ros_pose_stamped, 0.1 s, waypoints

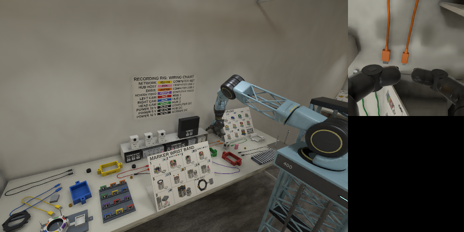R -146 -797 874, -15 -1 -99, 7 -100 0, 14, tips 0 -19 158, 30 125 157, 0 17 160, -30 125 157. Base. Camera 896 219 1636, -44 -81 -39, -88 46 5
pose: {position: {x: -0.1459, y: -0.7969, z: 0.8741}, orientation: {x: 0.997, y: 0.033, z: -0.077, w: 0.001}}
gripper: {position: 0.0137}
thumb: {thumb_x: 0.0000, thumb_y: -0.0195, thumb_z: 0.1576}
index: {index_x: 0.0303, index_y: 0.1250, index_z: 0.1565}
middle: {middle_x: 0.0000, middle_y: 0.0175, middle_z: 0.1598}
ring: {ring_x: -0.0303, ring_y: 0.1247, ring_z: 0.1570}
base: {forward: 0.0000, left: 0.0000, turn_left: 0.000}

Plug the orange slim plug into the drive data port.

pose: {position: {x: -0.1461, y: -0.8007, z: 0.8234}, orientation: {x: 0.997, y: -0.002, z: -0.082, w: 0.001}}
gripper: {position: 0.0143}
thumb: {thumb_x: 0.0000, thumb_y: -0.0192, thumb_z: 0.1576}
middle: {middle_x: 0.0000, middle_y: 0.0168, middle_z: 0.1601}
ring: {ring_x: -0.0303, ring_y: 0.1251, ring_z: 0.1567}
base: {forward: -0.0001, left: 0.0000, turn_left: 0.000}
